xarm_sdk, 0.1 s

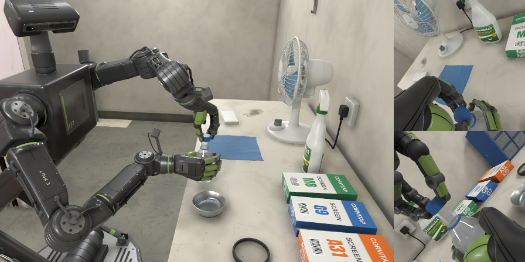R 567 -46 72, 74 67 -7, 68 -73 6, 0, tips 17 42 118, 21 55 122, 4 55 122, -12 59 122, -27 65 109. L 536 -80 158, 0 0 -100, -64 -77 -1, 18, tips 15 -32 123, 23 -65 125, 5 -65 125, -10 -43 56, -22 -42 51. Camera 593 -877 540, -10 90 -42, 99 11 1
right.set_servo_cartesian([567.4, -46.4, 71.9, 138.0, -84.5, 84.7])
right.set_gripper_position(0)
right.move_thumb(17.1, 42.3, 118.5)
right.move_index(21.0, 55.3, 122.0)
right.move_middle(4.1, 54.8, 121.6)
right.move_ring(-12.3, 58.6, 121.7)
right.move_little(-27.4, 64.8, 109.0)
left.set_servo_cartesian([536.1, -80.5, 157.7, -179.7, -0.1, -39.7])
left.set_gripper_position(161)
left.move_thumb(15.4, -31.6, 123.3)
left.move_index(23.1, -64.8, 125.2)
left.move_middle(4.7, -64.7, 124.6)
left.move_ring(-10.2, -42.9, 56.0)
left.move_little(-22.0, -41.7, 51.1)

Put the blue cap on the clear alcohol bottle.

right.set_servo_cartesian([567.5, -46.9, 72.4, 138.5, -84.4, 84.1])
right.move_thumb(18.6, 62.8, 109.2)
right.move_index(20.3, 44.5, 118.2)
right.move_middle(4.1, 54.7, 121.6)
right.move_ring(-12.3, 58.5, 121.7)
right.move_little(-27.8, 62.4, 108.6)
left.set_servo_cartesian([534.4, -82.3, 154.5, -179.8, 0.1, -39.8])
left.set_gripper_position(28)
left.move_thumb(17.3, -62.5, 109.4)
left.move_index(20.9, -47.0, 119.0)
left.move_middle(5.0, -48.2, 117.4)
left.move_ring(-10.3, -43.5, 55.7)
left.move_little(-21.7, -41.9, 51.3)
